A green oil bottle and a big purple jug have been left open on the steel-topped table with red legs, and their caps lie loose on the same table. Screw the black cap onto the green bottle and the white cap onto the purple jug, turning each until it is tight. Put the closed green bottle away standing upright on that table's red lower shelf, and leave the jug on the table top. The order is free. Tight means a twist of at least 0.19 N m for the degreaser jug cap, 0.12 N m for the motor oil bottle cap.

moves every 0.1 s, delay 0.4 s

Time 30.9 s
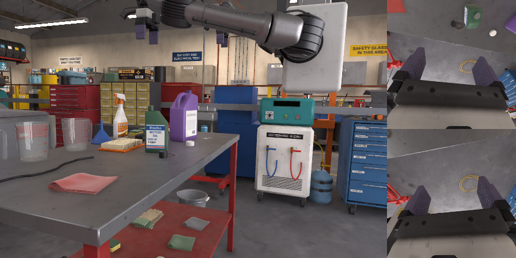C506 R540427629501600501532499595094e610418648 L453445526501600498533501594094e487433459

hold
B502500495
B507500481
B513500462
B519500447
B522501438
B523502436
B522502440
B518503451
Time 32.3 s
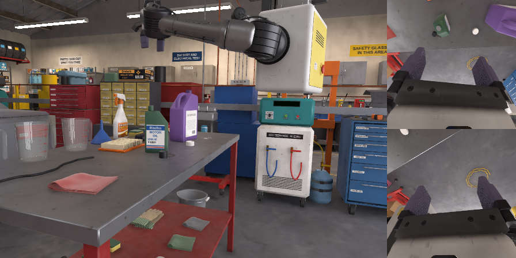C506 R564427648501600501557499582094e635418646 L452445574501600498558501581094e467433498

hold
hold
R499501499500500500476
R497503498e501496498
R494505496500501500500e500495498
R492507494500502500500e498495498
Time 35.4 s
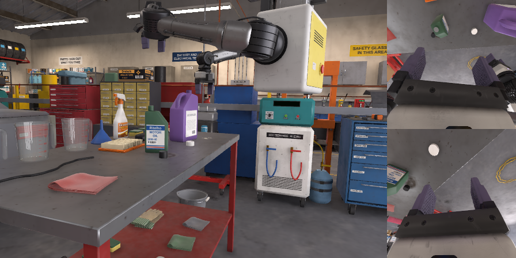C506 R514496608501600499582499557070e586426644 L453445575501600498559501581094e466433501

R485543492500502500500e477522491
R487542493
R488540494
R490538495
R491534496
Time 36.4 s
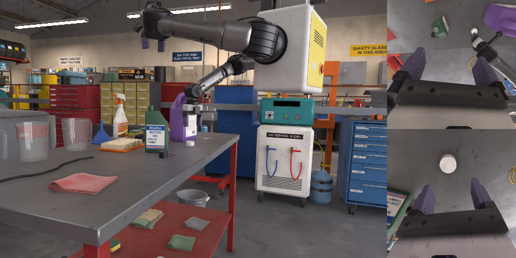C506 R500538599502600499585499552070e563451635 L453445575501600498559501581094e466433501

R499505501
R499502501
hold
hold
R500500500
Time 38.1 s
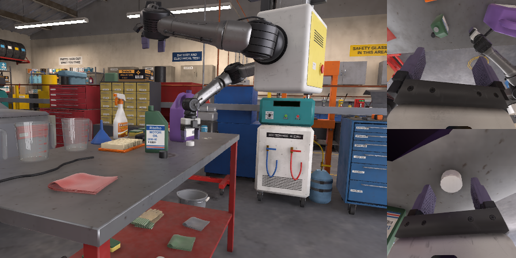C506 R497556600502600499585499552070e559465632 L453445575501600498559501581094e466433501

hold
hold
R500500500500500500495
hold
hold
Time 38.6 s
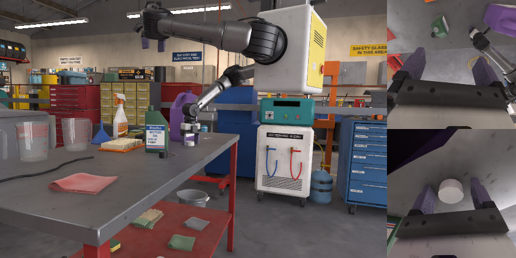C506 R497562601501600500586499552070e558468630 L453445575501600498559501581094e466433501

hold
hold
R500500500500500500495
hold
R500500500500500500495
hold
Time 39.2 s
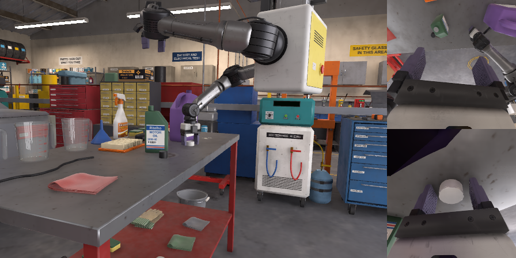C506 R497562601501600500586499552065e558468630 L453445575501600498559501581094e466433501

R500500500500500500495
hold
R500500500500500500495
hold
R500500500500500500495
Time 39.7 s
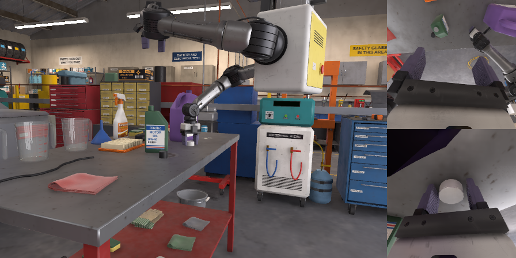C506 R497562601501600500586499552051e558468630 L453445575501600498559501581094e466433501

hold
hold
R500500500500500500495
hold
hold
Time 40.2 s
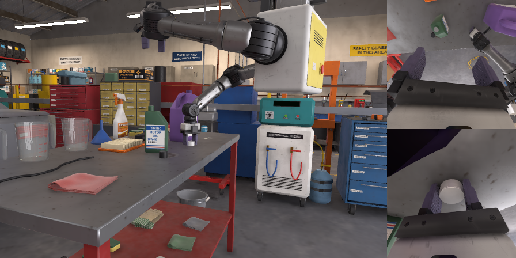C506 R497562601501600500586499552043e558468630 L453445575501600498559501581094e466433501

R500498500
R501495499
R501491499
R501487499
R502482500
R503477500
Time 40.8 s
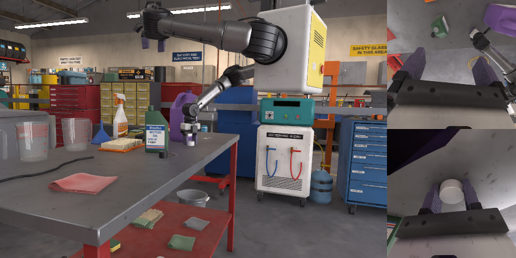C506 R497561600501600500586499552043e558468630 L453445575501600498559501581094e466433501

R503472500
R503469500
R504465501
R504462501
R505460503e509472506
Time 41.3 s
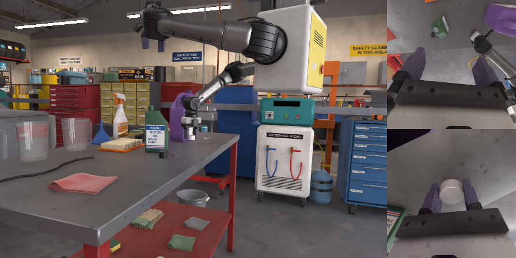C506 R498552600501600500586499552043e559462632 L453445575501600498559501581094e466433501

R505458505
R506458507
R506459508
R505460511500498500500
R505460514500496500500
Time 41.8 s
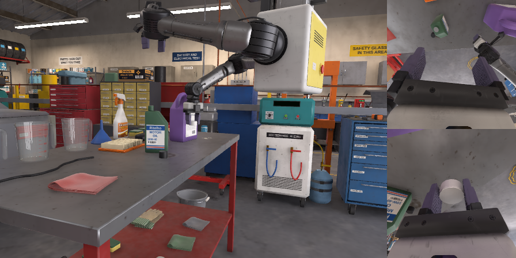C506 R501532601501600500586499552043e564449636 L453445575501600498559501581094e466433501

R505461516500495499500
R504461518500493499500e516479504
R503463519500492500500
R502464521500491500500
R501467523500491500500
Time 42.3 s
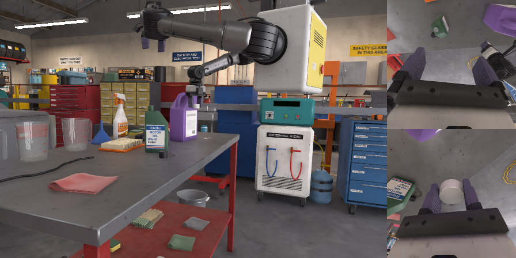C506 R504510607501600500583499555043e573437640 L453445575501600498559501581094e466433501

R499468526500491500500
R498470529500490500500
R498471531500490500500
R496475533501490500500
R493478534501491500500e499495498
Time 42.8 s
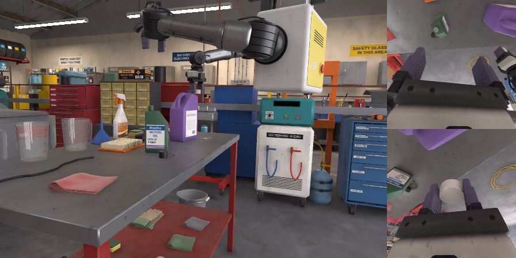C506 R505491618501600500574499567043e581429643 L453445575501600498559501581094e466433501

R490483536500491500500e494498497
R487489536500490500500e489502496
R487497534501490500500e486505496
R488502531501491500500
R489507525501491500500
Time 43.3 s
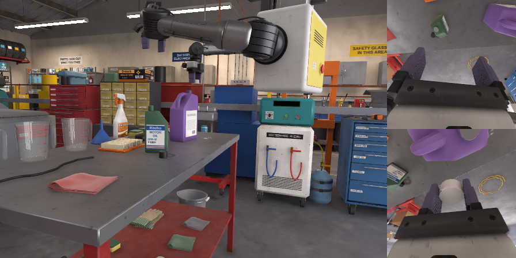C506 R502477635501600500561499579043e584426643 L453445575501600498559501581094e466433501

R491511519501492500500
R493512512501493500500
R496512508500495500500
R498509504500496501500
R500507501
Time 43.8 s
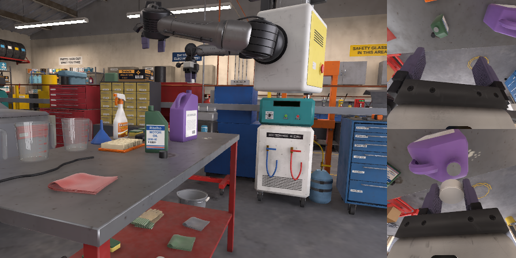C506 R496477651501600500546499589043e577429641 L453445575501600498559501581094e466433501

R500503500500499500500
hold
hold
hold
L500501501501501500466
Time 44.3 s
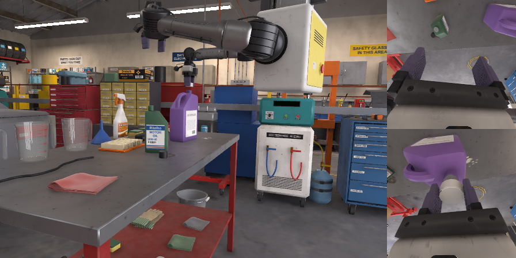C506 R495482654501600501539499592043e575433641 L453445575501600498559501581094e466433501

L500502502501502500500e500498497
L501505503502503501500e499497495
L502506505504505501500e498498494
L503509507506507501500e497499493
L504510509507508501500e497499492
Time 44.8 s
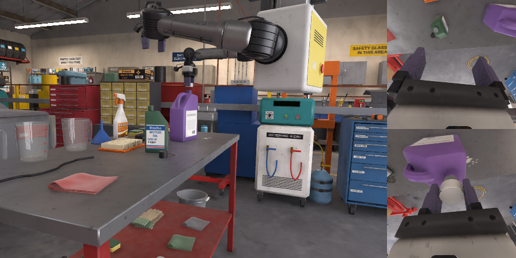C506 R495482654501600501539499592043e575433641 L453445575501600499560500580094e466433501

L504513511508510502500e496505493
L505515513509512502500
L507517515510514502500
L508518516511514502500
L508519517512515502500
